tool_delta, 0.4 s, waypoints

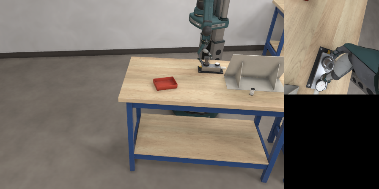R 513 1003 1903, 52 80 -30, -69 60 40, 75, tips 15 2 124, 21 92 125, 4 91 126. Base. Camera 1960, 0 58 82, 100 1 0

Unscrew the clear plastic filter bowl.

R498500501499551569499t500500500i500501500 B500500500
